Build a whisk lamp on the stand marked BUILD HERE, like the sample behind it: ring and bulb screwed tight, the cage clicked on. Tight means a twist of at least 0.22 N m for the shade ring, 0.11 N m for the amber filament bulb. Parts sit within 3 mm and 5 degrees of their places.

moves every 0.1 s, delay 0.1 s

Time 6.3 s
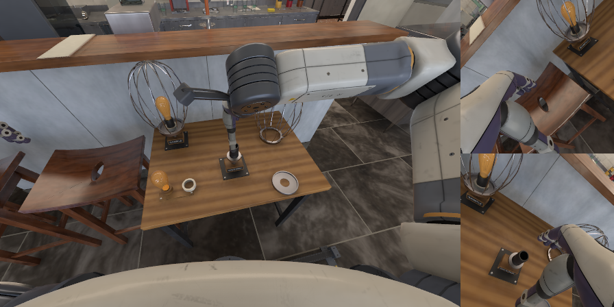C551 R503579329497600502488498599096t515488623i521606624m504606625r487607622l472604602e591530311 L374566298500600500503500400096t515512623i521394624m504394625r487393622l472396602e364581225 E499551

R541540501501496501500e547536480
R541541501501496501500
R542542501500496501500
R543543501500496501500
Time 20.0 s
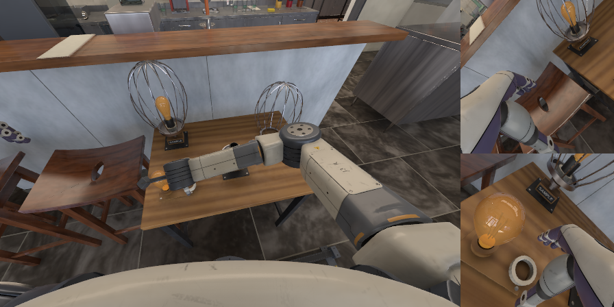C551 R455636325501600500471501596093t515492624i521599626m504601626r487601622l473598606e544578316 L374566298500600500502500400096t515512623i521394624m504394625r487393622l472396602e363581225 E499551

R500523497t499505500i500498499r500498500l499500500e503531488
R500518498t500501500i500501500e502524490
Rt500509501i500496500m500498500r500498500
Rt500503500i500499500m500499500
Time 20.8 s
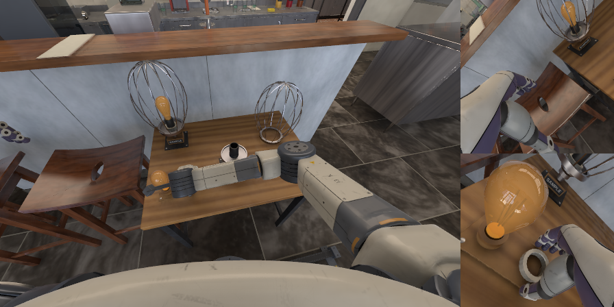C551 R455644324501600500471501596072t515505626i521592626m504593625r487595621l473594608e544587313 L374565298500600500503500400096t515512623i521394624m504394625r487393622l472396602e363581225 E499551

Rt500506499i500491499m500488500r500487500l500487501
Rt500509500i500488500m500488500r500488500l500491499
Rt500510500i500488500m500488500r500488500l500492499
Rt500510500i500489500m500495500r500490500l500496500
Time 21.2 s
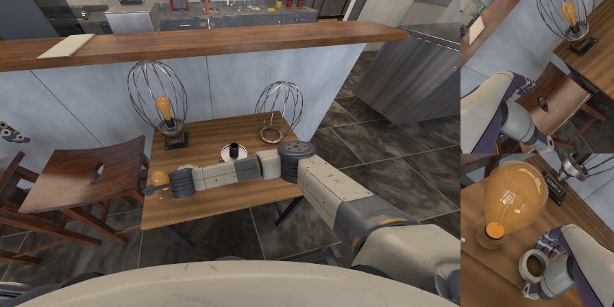C551 R455644324501600500471501596055t515511625i521582625m504580626r487581621l473579609e544587313 L374565298500600500503500400096t515512623i521394624m504394625r487393622l472396602e363581225 E499551

Rt500499500i500501500m500499500r500494500l500497500
Rt500508499i500498500m500498499
Rt501517497i500493499m500495498
Rt501524496i500489498m500493498
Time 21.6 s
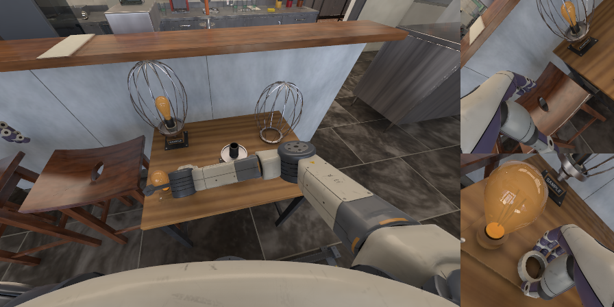C551 R455644324501600500471501596050t515513625i521578626m504577626r487572621l473574609e544587313 L374565298500600500503500400096t515512623i521394624m504394625r487393622l472396602e363581225 E499551

R500498500t501522496i499489498
R500487500t501523496i499485498m500489498r500497500l500497500e501501499
R501474501e503496502
R508464504500499500500e510487507
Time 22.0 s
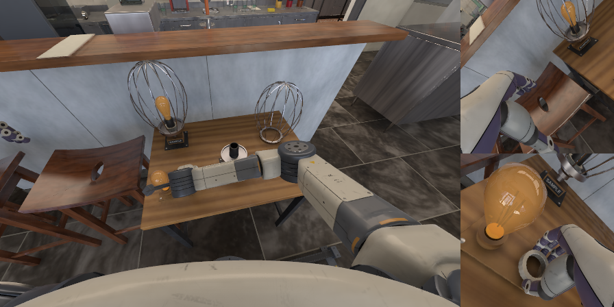C551 R455641324501600500470501596047t515515624i521577626m504577626r487571621l473573609e545587313 L374566298500600500503500400096t515512623i521394624m504394625r487393622l472396602e364581225 E499551

R517460509500498500500i500486497e519480511
R529461516500496500500e533477511
R538467520500495500500e542481507
R543469523500495500500
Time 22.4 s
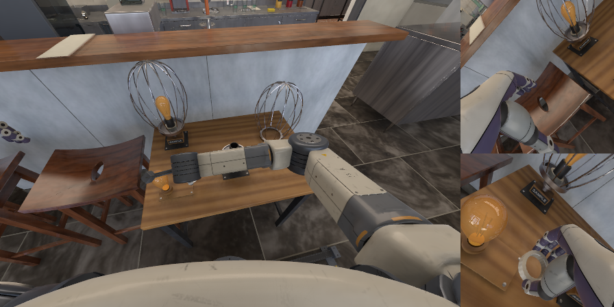C551 R461627327500600500468500595047t515514625i521576626m503577626r487569621l473572609e552580316 L374566298500600500502500400096t515512623i521394624m504394625r487393622l472396602e364581225 E499551

R544470523500495500500
R542469523500495500500
R542469523499495500500
R541469522499495499500
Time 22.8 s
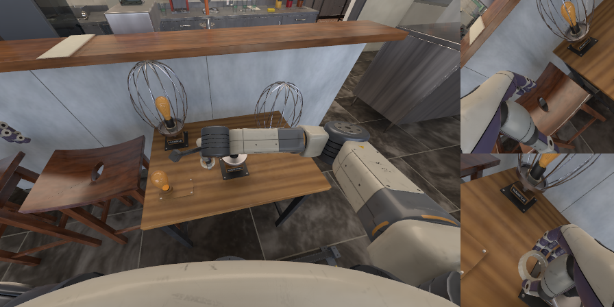C551 R480613338500600500460500592047t515514625i521576625m504577626r487569621l473572609e576570317 L374566298500600500503500400096t515512623i521394624m504394625r487393622l472396602e363581225 E499551

R542470522500495499500
R540475521500495500500
R538484520500495500500
R525500514500496500500
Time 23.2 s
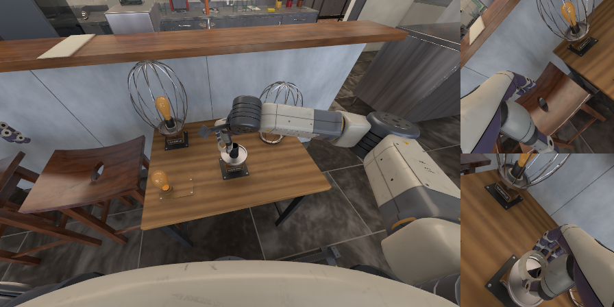C551 R497602346501600500454500589047t515514625i521576625m504577626r487569621l473571609e593563312 L374566298500600500503500400096t515512623i521394624m504394625r487393622l472396602e364581225 E499551

R511513507
R502514503
hold
hold
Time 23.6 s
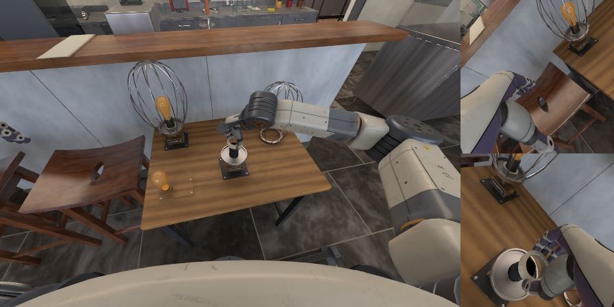C551 R502605349501600500451500587047t515514625i521576625m504577626r487569621l473571609e595564310 L374566298500600500503500400096t515512623i521394624m504394625r487393622l472396602e363581225 E499551

hold
hold
R500502500
R499503500
R499505499
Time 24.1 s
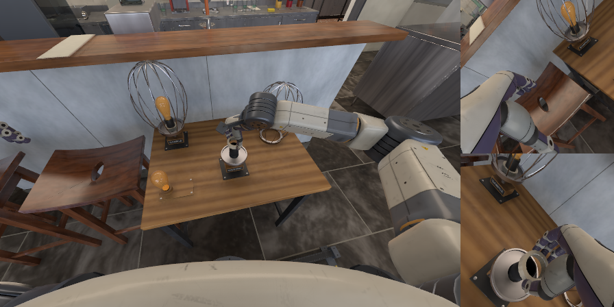C551 R502606349501600500451500587047t515514625i521576625m504577626r487569621l473571609e595565310 L374566298500600500503500400096t515512623i521394624m504394625r487393622l472396602e363581225 E499551

R500505499
R500505500
R500505501
R500505501
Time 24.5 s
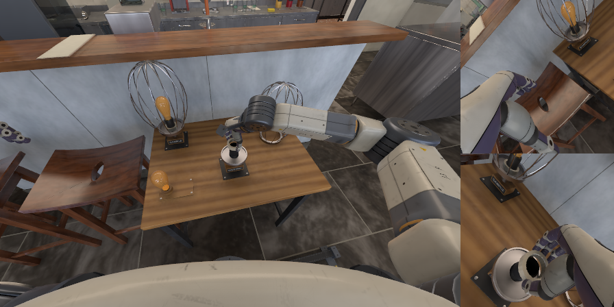C551 R502608349501600500451500587047t515514625i521576625m504577626r487569621l473571609e595566310 L374566298500600500503500400096t515512623i521394624m504394625r487393622l472396602e363581225 E499551

R500505500
R500504500
R500504500
R500503500
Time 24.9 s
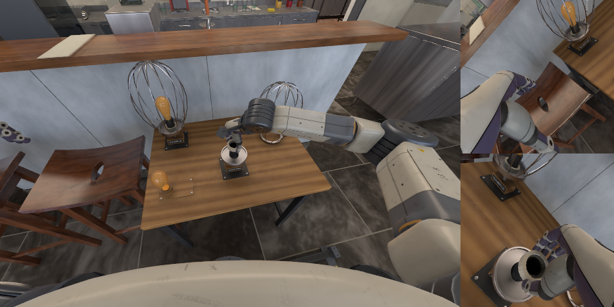C551 R501610349501600500451500587047t515514625i521576625m504577626r487569621l473571609e595567310 L374566298500600500503500400096t515512623i521394624m504394625r487393622l472396602e363581225 E499551

hold
hold
hold
R500506499
R500513499
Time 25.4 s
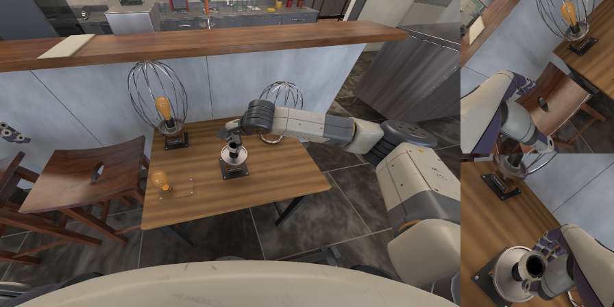C551 R501610349501600500451500587047t515514625i521576625m504577626r487569621l473571609e595567310 L374566298500600500503500400096t515512623i521394624m504394625r487393622l472396602e363581225 E499551

R499519500
R499519500t500524495i499486497m501489497
R499516500
R500513500500503500500
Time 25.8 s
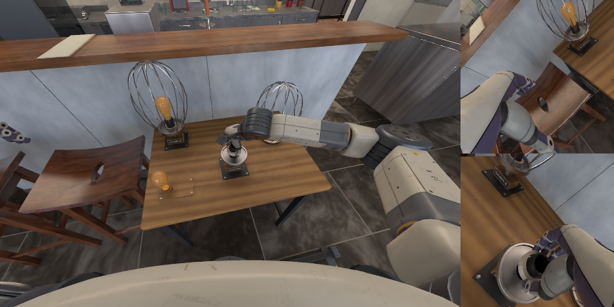C551 R501618349501600500451500587047t515514624i521576625m504577626r487569621l473571609e595571309 L374566298500600500503500400096t515512623i521394624m504394625r487393622l472396602e363581225 E499551

R500508500500516500500
R501504501500532500500e479513507
R501501501500546500500t502523496m501489497r500497499e466515511
R501501501500554500500e457508515
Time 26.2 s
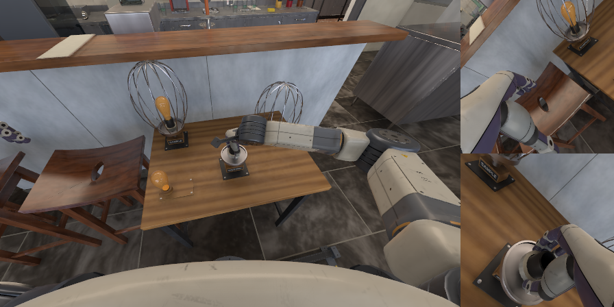C551 R501620350500600500479500598047t514515624i522576625m504577626r487570622l473571609e587575311 L374565298500600499502499400096t515512623i521394624m504394625r487393622l472396602e363581225 E499551

R501501501499557500500e453487520
R501501501499557499500e451469522
R502501500499556499500e451463519
R502501500500557499500e453464514
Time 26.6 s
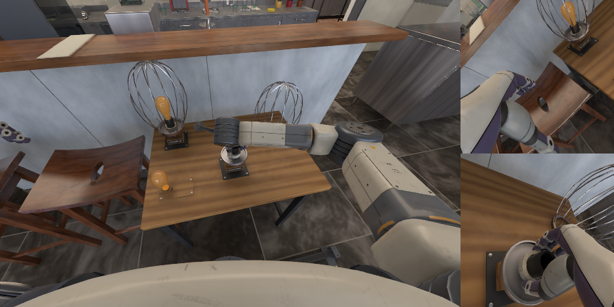C551 R501620351499600499553501585047t515514624i522576625m504577625r487568621l473571609e569567319 L374566298500600499503499400096t515512623i521394624m504394625r487393622l472396602e363581225 E499551

R502501500499557499500e456466509
R502501500499556499500e460469505
R502501499499557499500e463469502
R502501499500557499500e468473500
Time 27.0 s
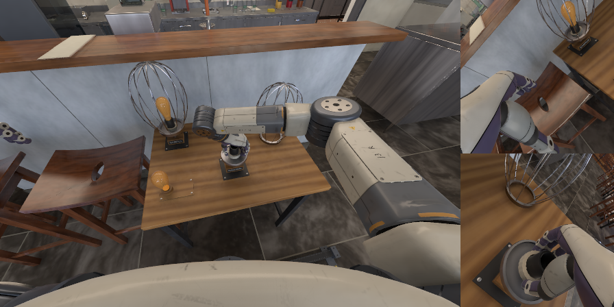C551 R502621351499600500598501521047t516514624i522575625m504577625r487568621l473571609e552554322 L374566298500600499503499400096t515512623i521394624m504394625r487393622l472396602e364582225 E499551

R502500499500556500500e476482498 Le500499499
R502500498500556501500
R502500498500556501500e498507500
R502501498499556500500
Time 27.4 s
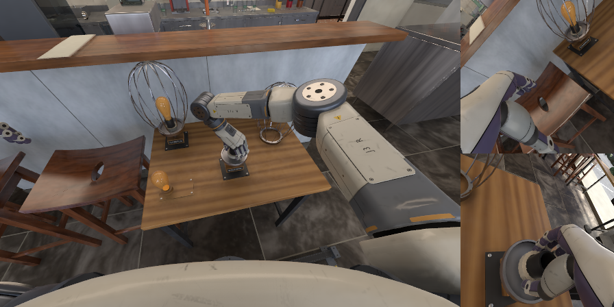C551 R503621351499600501588501453047t516514624i522575625m505576625r487568621l473571609e546550321 L374566298500600500503500400096t515512623i521394624m504394625r487393622l472396602e364581225 E499551

R501501498499556500500
R501501498500557500500i498488498r501499500
R501501498500557501500
R500501498500556501500
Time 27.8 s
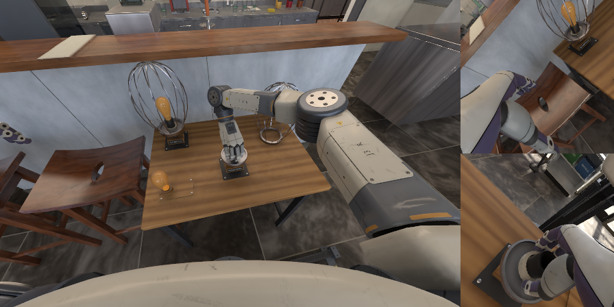C551 R503621350500600500529501404047t515514624i521575625m504576625r487568621l473571609e551555321 L374566298500600500503500400096t515512623i521394624m504394625r487393622l472396602e364582225 E499551

R500501498500556501500
R499501498500557500500t502525495
R499501499500557500500
R499501499500555501500
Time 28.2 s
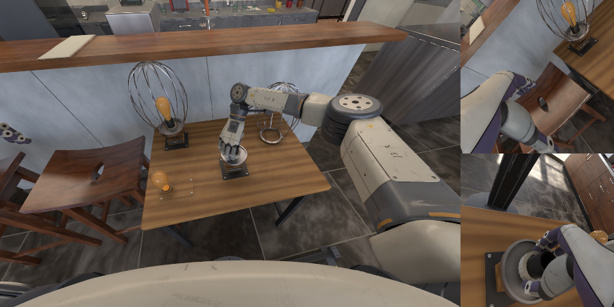C551 R503621349501600500443501418047t515514624i521575625m504576625r488568621l473571609e575557319 L374566298500600500503500400096t515512623i521394624m504394625r487393622l472396602e364582225 E499551

R500501499501550501500
R500501499501543501500
R500501499501527501500
hold
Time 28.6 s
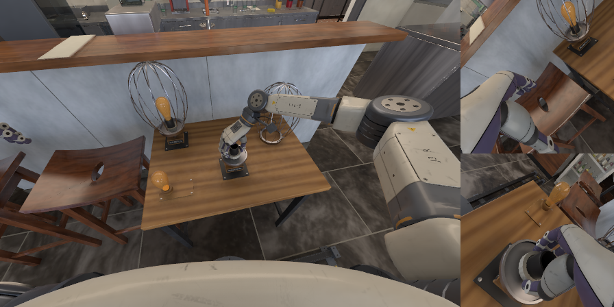C551 R502621349501600500406501465047t515514624i520576625m504577625r488568621l473571609e587554315 L374566298500600500503500400096t515512623i521394624m504394625r487393622l472396602e364582225 E499551

hold
hold
R501501499500500500500t501512498i500494499m500495499r500499500
R501501499500499500500t499500500i500499500m500499500r500500501
R501501500500491500500t500498500i500502500m500502500r500502500l500502500
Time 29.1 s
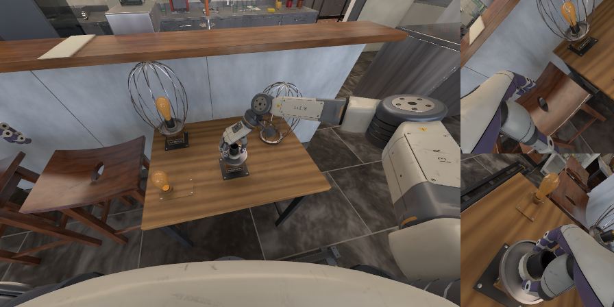C551 R502621349500600500403500474048t515513624i521576625m504577625r488568621l473571609e590554314 L374566298500600500503500400096t515512623i521394624m504394625r487393622l472396602e364581225 E499551

R501501500501478499500t500496500i500504500m500504500r500504500l500505500
R502501500501463499500t500492500i500509500m500509500r500515499l500515500
R502500501500451500500t500494500i500509500m500509500r501516500l500515500
R501500501500446500500t500497500i500506500m500505500r500514500
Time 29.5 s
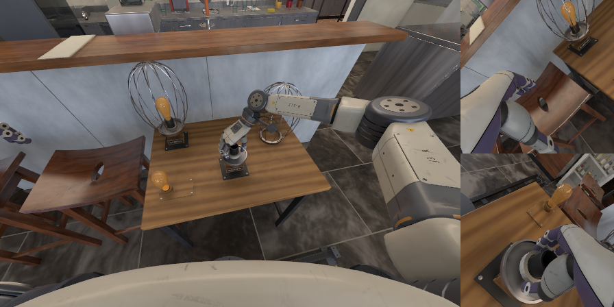C551 R503622349501600501414501448056t515509624i521581625m504582626r487574622l473578609e584556316 L374566298500600500503500400096t515512623i521394624m504394625r487393622l472396602e363581225 E499551

R500500501500445500500r500506500
R500499501500445500500t500501500l500501500
R500499502500445499500
R500499502501444499500
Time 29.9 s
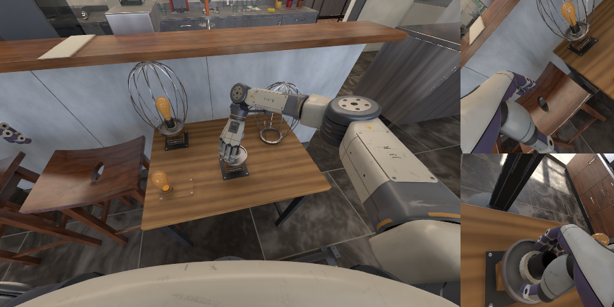C551 R503622349499600500473500404065t515506624i521586625m504587626r488587621l473589609e564558321 L374566298500600499503499400096t515512623i521394624m504394625r487393622l472396602e364581225 E499551

R499499502501444499500
R499499502501445499500
R499499502500444499500
R499499502500444499500
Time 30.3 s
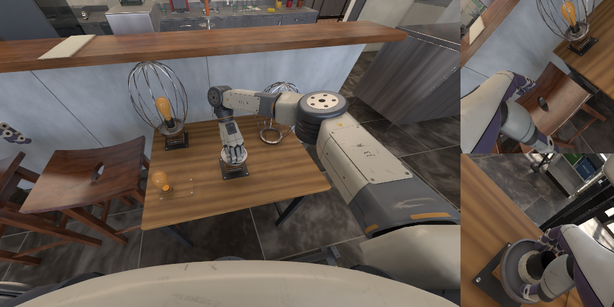C551 R503621350499600500556501417065t515507624i521586625m504587626r488587621l472589609e547554321 L374566298500600499503499400096t515512623i521394624m504394625r487393622l472396602e364581225 E499551

R499500502501444499500
R498500502501445500500e501478500
R499500500500445500500
R499499500500446500500
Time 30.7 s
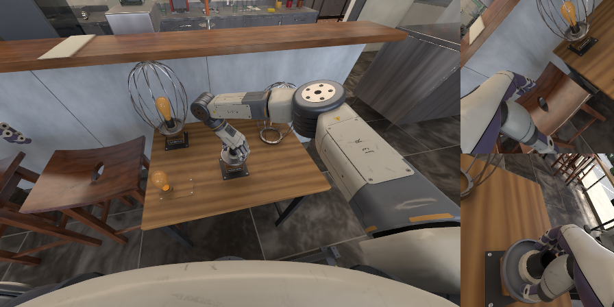C551 R502621351499600499598501481065t515507624i521586625m504587626r488587621l472589609e547546321 L374566298500600500502500400096t515512623i521394624m504394625r487393622l472396602e363581225 E499551

R499500500500445500500
R498500500500445500500
R499500499500446500500
R499499499500445500500
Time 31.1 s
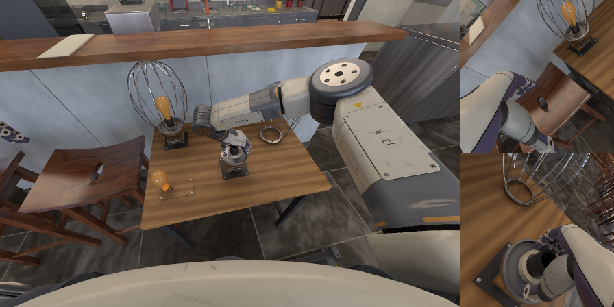C551 R502621351500600499588501547065t515507624i521586625m504587626r488587621l472589609e553539321 L374565298500600500502500400096t515512623i521394624m504394625r487393622l472396602e363581225 E499551

R499500498500446500500e542494496
R500500498500446500500
R500500498500446501500
R500499499500446501500
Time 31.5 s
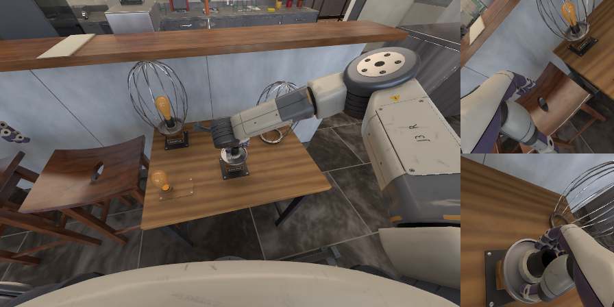C551 R501621350501600499530501595065t515507624i521586625m504587626r488587621l472589609e568535319 L374565298500600500503500400096t515512623i521394624m504394625r487393622l472396602e363581225 E499551

R500500498500446501500
R501499499500451501500
R502500500500459501500e522489489
R501499501500475501500
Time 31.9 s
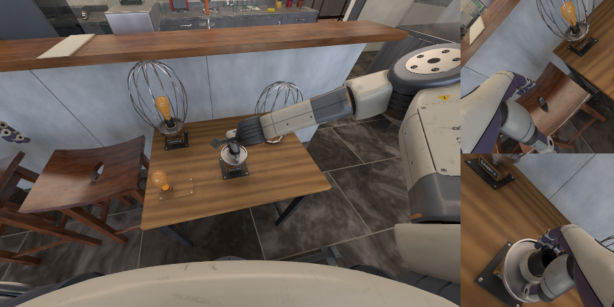C551 R502621349501600500451501587065t515507624i521586625m504587626r488587621l472589609e586531313 L374565298500600500503500400096t515512623i521394624m504394625r487393622l472396602e363581225 E499551

R500499502500490501500
hold
hold
hold
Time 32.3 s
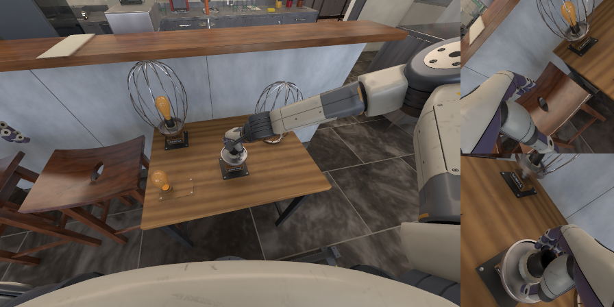C551 R502620349501600500438500578065t515507624i521586625m504587626r488587621l472589609e587530313 L374565298500600500503500400096t515512623i521394624m504394625r487393622l472396602e363581225 E499551

hold
R500500500500501500500t500506500i500494500m500494500r500494500l500494500
R500500500500502500500t500512500i500488500m500488500r500488500l500488500
R500500500500502500500t500512500i500488500m500488500r500488500l500489500
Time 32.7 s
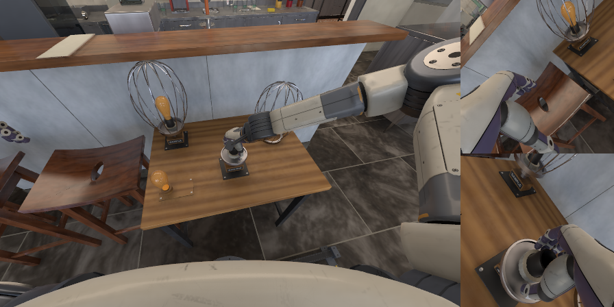C551 R502620349500600500439500579055t515512624i521581625m504582626r488582622l473582609e587530313 L374565298500600500503500400096t515512623i521394624m504394625r487393622l472396602e363581225 E499551

R500500500500504500500t500511500i500496500m500496500r500490500l500491500
R500501499500516500500t501503500m500499499r500498500l500499500
R500501500500531500500t501512498i500494499m500497498
R500501501500545500500t502520496i500488498m500493498e474509512
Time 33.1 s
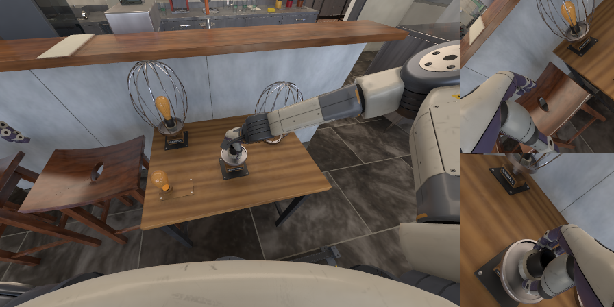C551 R502620349500600500451500587051t515515625i521581626m504581626r488574622l472576609e586531313 L374565298500600500503500400096t515512623i521394624m504394625r487393622l472396602e363581225 E499551

R500501501500552499500t502521496i500487498m500492498
R500501502500555499500t502522495i499485498m500490498r500498500l500498500
R500501502500556500500
R500500502500557500500
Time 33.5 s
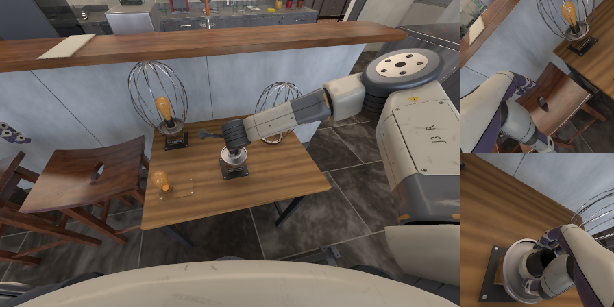C551 R502621350500600500521500598048t515516624i521580625m503580625r488574622l472576609e574536318 L374566298500600500503500400096t515512623i521394624m504394625r487393622l472396602e364581225 E499551

R501500501500557499500r500499500l500499500
R501500501499556499500
R501500501499557500500
R502501501500557500500e469515501
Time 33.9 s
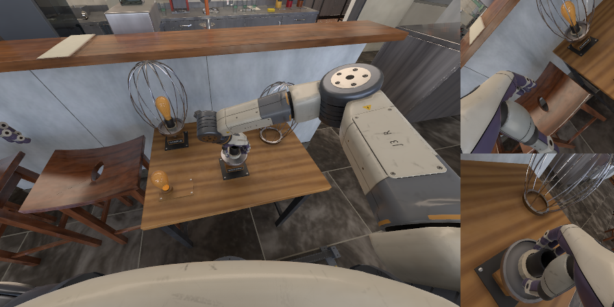C551 R502621350500600499585501553048t516516624i521579625m503579625r488573621l472575609e558543321 L374566298500600499503499400096t515512623i521394624m504394625r487393622l472396602e364581225 E499551

R502501500500556500500e473506499
R502500500500556500500
R502500500500556500500t501524495m501493499e488520500
R502500500500556500500
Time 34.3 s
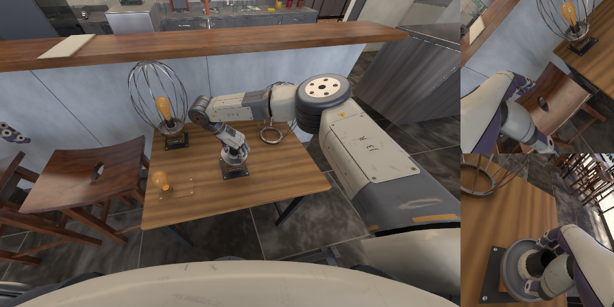C551 R502621351499600500597501476048t516515624i521579625m503579625r488573621l472575609e547547321 L374566298500600500503500400096t515512623i521394624m504394625r487393622l472396602e364581225 E499551

R502500499500557500500e500516500
R502500499500557500500e506502500
R502500499500556500500
R502500499501556500500
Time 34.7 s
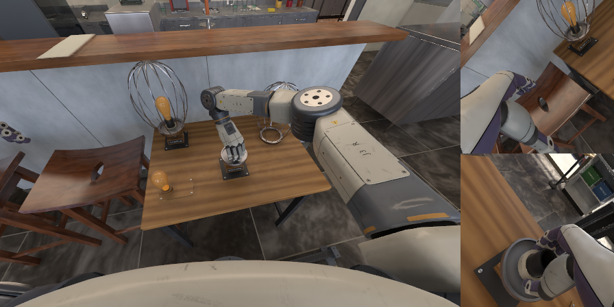C551 R503621350500600500542500409048t515515624i521578625m504579625r488573621l472575609e547554321 L374566298500600500503500400096t515512623i521394624m504394625r487393622l472396602e364581225 E499551

R502501498501556501500
R502501498501557501500
R502501498500557501500
R501500498500556501500
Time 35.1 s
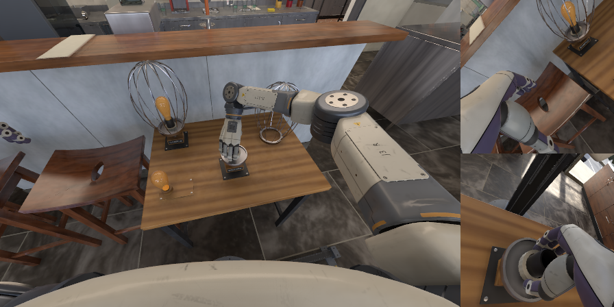C551 R503621350500600500465500406048t513515624i521578625m504579625r488573621l472575609e565556321 L374566298500600500503500400096t515512623i521394624m504394625r487393622l472396602e364581225 E499551

R501500498501556501500
R500500498501551500500
R500500498501544501500t505523496
R500500499501527501500
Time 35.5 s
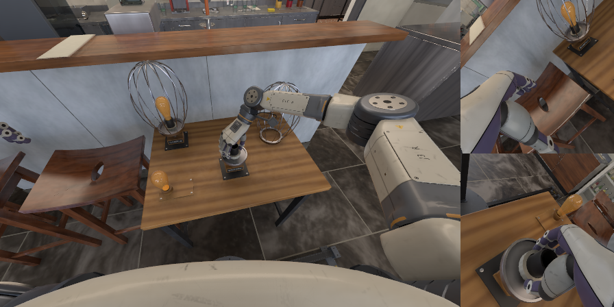C551 R503621349501600500412501452048t513516624i521579625m504579625r488573621l472575609e584554316 L374566298500600500503500400096t515512623i521394624m504394625r487393622l472396602e363581225 E499551

R501500499
hold
hold
hold
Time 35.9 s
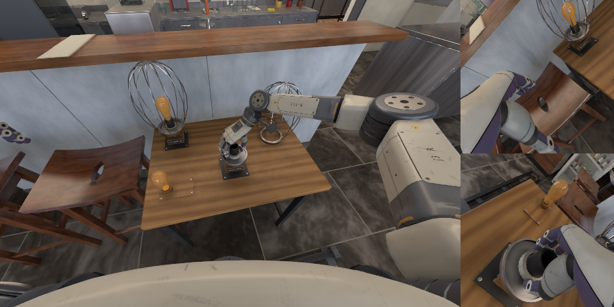C551 R503621349500600500408500461048t513516624i521579625m504579626r488573621l472575609e587553315 L374566298500600500503500400096t515512623i521394624m504394625r487393622l472396602e364581225 E499551

R501501498501500500500t503512498i499493499m500496499
R501501498501499500500t500499500i500499500m500499500
R501501499501490500500t500498500i500502500m500502500r500502500l500502500
R501501499501477500500t500496500i500504500m500504500r500505500l500505500
R501501500501462500500t501491500i500508500m501508500r500514500l500513500
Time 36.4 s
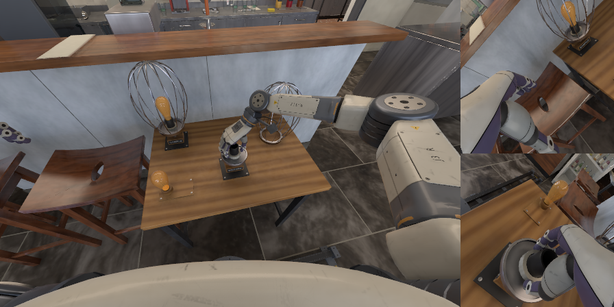C551 R503621349500600500411500454052t513514624i521581625m503581626r488573622l472576609e584555316 L374566298500600500503500400096t515512623i521394624m504394625r487393622l472396602e363581225 E499551

R500500502501450500500t501492500m501507500l501510500
R499499502501445500500t501495500i500503500m501503500
R499500502500443499500t501499500m500499500l500503500
R499500502501443499500t501501500
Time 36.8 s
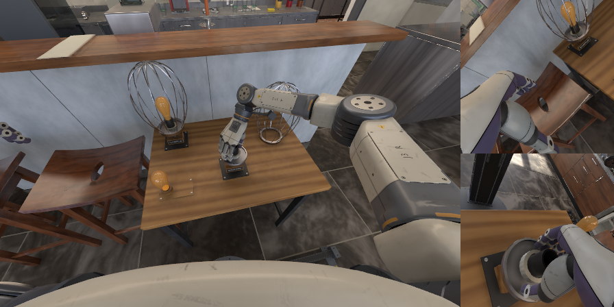C551 R503621350499600501459500409066t514506624i521588625m504588626r488586622l473587609e565557321 L374566298500600499503499400096t515512623i521394624m504394625r487393622l472396602e363581225 E499551

R499500502501442499500i500499500
R500500501501443499500
R500500501500444499500
R499499501500443499500
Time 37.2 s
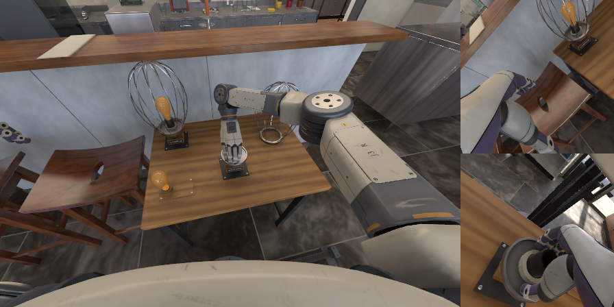C551 R503622350499600500537500407064t515507624i521587625m504586626r488587621l472589609e548555321 L374566298500600499503499400096t515512623i521394624m504394625r487393622l472396602e364581225 E499551

R499499501501443499500e489493499
R499500501501443500500
R498500501501443500500e504480500
R499500501501444500500
